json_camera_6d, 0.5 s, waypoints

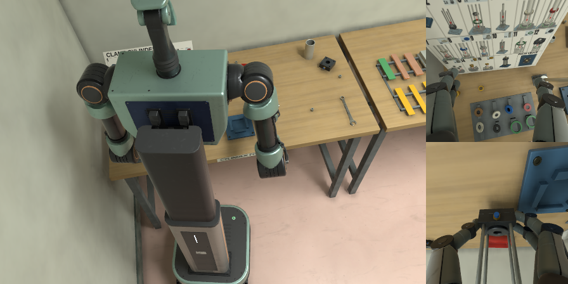R 227 -136 1744, 4 4 100, -99 14 3, 53, tips 0 -35 145, 12 35 146, -12 35 146. L -289 -266 1667, 11 7 99, 99 1 -11, 126, tips 0 75 145, 12 -74 147, -12 -74 147. Base. Camera 2317, -9 -54 -84
{"right": {"position": [0.227, -0.136, 1.744], "rotation": [0.143, 0.989, -0.041, -0.989, 0.145, 0.031], "gripper": 0.053, "thumb": [0.000, -0.035, 0.145], "index": [0.012, 0.035, 0.146], "middle": [-0.012, 0.035, 0.146]}, "left": {"position": [-0.289, -0.266, 1.667], "rotation": [0.019, -0.997, 0.073, 0.994, 0.011, -0.111], "gripper": 0.126, "thumb": [0.000, 0.075, 0.145], "index": [0.012, -0.074, 0.147], "middle": [-0.012, -0.074, 0.147]}, "base": [0.000, 0.000, 0.000]}

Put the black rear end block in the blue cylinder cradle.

{"right": {"position": [0.154, -0.102, 1.732], "rotation": [0.171, 0.984, -0.037, -0.985, 0.172, 0.008], "gripper": 0.038, "thumb": [0.000, -0.002, 0.133], "index": [0.012, 0.009, 0.139], "middle": [-0.012, 0.009, 0.139]}, "left": {"position": [-0.289, -0.265, 1.667], "rotation": [0.018, -0.997, 0.071, 0.994, 0.010, -0.112], "gripper": 0.126, "thumb": [0.000, 0.075, 0.145], "index": [0.012, -0.074, 0.147], "middle": [-0.012, -0.074, 0.147]}, "base": [0.000, 0.000, 0.000]}
